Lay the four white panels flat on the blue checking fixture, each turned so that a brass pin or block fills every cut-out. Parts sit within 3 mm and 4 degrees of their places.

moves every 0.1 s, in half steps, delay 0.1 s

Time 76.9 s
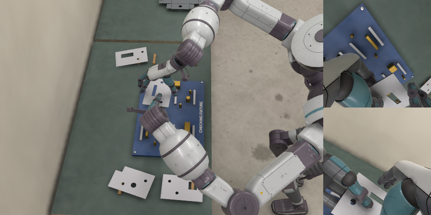C553 R485821508495600497401496516119t521487652i530629654m506630655e560776611 L486822499516513598502401512000t521453652i530436654m506435653e558840387

R500512500
Rt500506502i500498501m500498500
R502504499i500495501m500495500
R503502501t500507501i500494501m500494500e502494499
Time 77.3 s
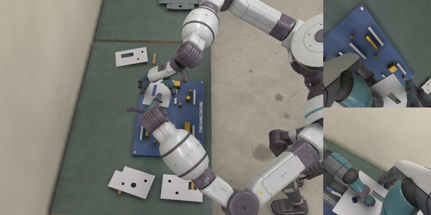C553 R485823508495600497401496516119t521489653i530628654m506629654e560777611 L486822500517513598502401512000t521453652i530436654m506435653e558840387

R504500499t500505500i500495500m500495500
R504498499i500499500m500495500
Rt500499500m499500500
Rt500503501i500496501m500499500 Lt503484494i500510496m500505497
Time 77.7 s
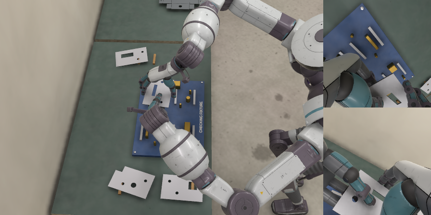C553 R486823508495600497401496516108t521495653i530624654m506623654e560777611 L486822500517513598503401512000t521453652i530437653m506435653e558840387

Rt500509502i500493501m500498500
R499500498t500512502i500491502m500496500
R497500499
Rt500511501i500491501m500496500
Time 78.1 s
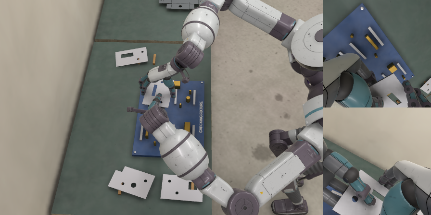C553 R486823508495600497401496516106t521496654i530623655m506622654e560777611 L486822500517513598503401512000t522453652i530437654m506435653e558840387

Rt501511501i500491501
hold
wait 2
Rt501510502i499494502 Lt501492498i499505498m500503499
Rt501509502m500498501 Lt500501500i500501500m500501500
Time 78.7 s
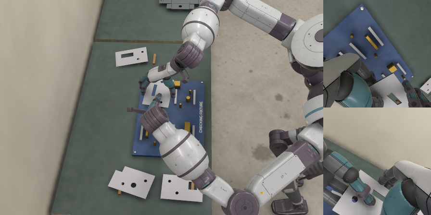C553 R486823508495600497401496516104t521496653i530622654m506621654e560777611 L486822500516513598503401512000t522453652i530437654m506435653e558840387

L499500498i500499500m500499500
Rt501511501i500492501 L499500496t500499500i500501500m500500499
Rm500497500 L498498489t500499500i500500499
L496498483m500499500
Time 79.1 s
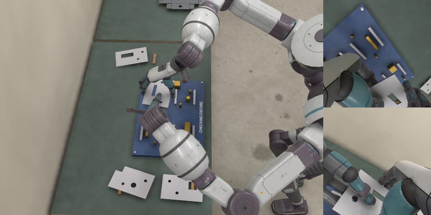C553 R486823508495600497401496516105t522496654i530622655m506621655e560777611 L486822499517513598502401512000t522455653i530435654m506434653e558840387

L495496474t500503499i500496499m500496500
L494496466t500508500i500486501m500489501
L491494446496502501500t500514500i500481501m500486501
L487494429490502499500t500514501i500483501m500486501
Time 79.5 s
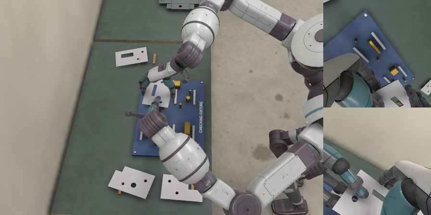C553 R485823508495600497401496516104t522496653i530622655m506621655e560777611 L484821493517513598503401513012t521460652i530427654m506427653e560840385

Rt499510502i500493502m500498500 L482494418481504500500t500513501i500488501m500488501
L478498419472506504500t500501500i499500500m500498500
L473506429458508506500t500501500i499500500m500498500e487430502
L468514440448510508500t500503500i500497500m500497500e483408507
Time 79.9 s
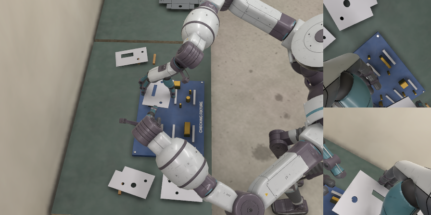C553 R486823508495600497401496516105t521496654i530622655m506621655e560777611 L480821476519528594505404528036t521471653i530415655m506415654e561834382

Rt501511501 L464520442442510510500t500508500i500492500m500492500e486390507
Ri500492501 L463528440440510511500t500511500i500490500m500490500e489386509
L461532437438512512500t500511500i500489500m500489500e493390514
L460538435438512512500t500511500i500489500m500489500e493396522
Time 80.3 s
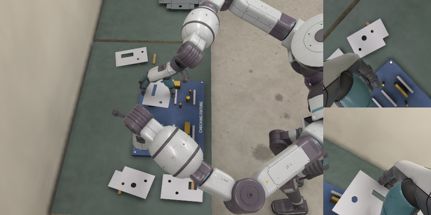C553 R485823508495600497401496516105t521496653i530622655m506621655e560777611 L473828462523563574514423562052t521480653i530407655m506407654e558813383

Re502496499 L459542438438510515500t500511500i500489500m500488500e495408522
L459546438439510516500t500512500i500489500m500489500e494438523
L464556438439512516500t500512500i500489500m500489500e490474521
L462560441439512516500t500512500i500489500m500489500e490486521
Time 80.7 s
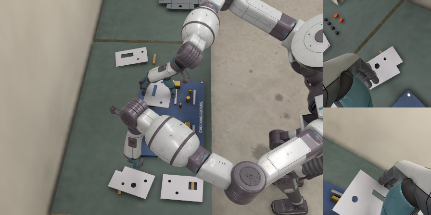C553 R486823508496600497401496516105t521496653i530622655m506621655e560776611 L465838447520590539525457586080t521493653i530392655m506392654e557796388

L468572447443510516500t500512500i500489500m500489500e489500517
L472578454451508516500t500510500i500489500m500489500e489512512
L478576467464508511500t500510499i500490500m500489500e491520508
L485572477477506508500t500507498m500490500e493522504
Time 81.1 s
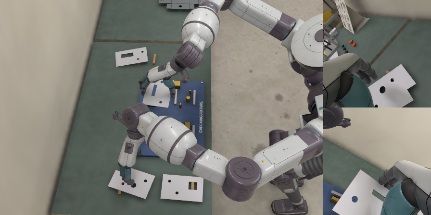C553 R485823508495600497401496516105t521496653i530622655m506621655e560776611 L457853435512599503534493594110t521508653i530377655m506378654e554795391

L490554485487502506500i500495499m500493500
R499500498 L496532493i500497499
R496506493502500499500 L499514498
R493518483503498498500
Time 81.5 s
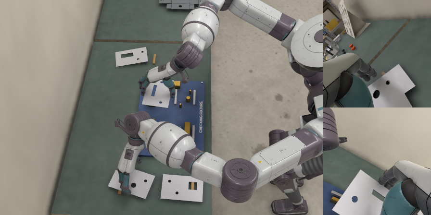C553 R485824507496600497401496516105t521496653i530622655m506621655e560776611 L456863432509599495536501593119t521514651i530372654m506370654e553800392

R485538467505496497500
R476556453507496496500
R470574440508494495500
R469582434509494496500e465526425
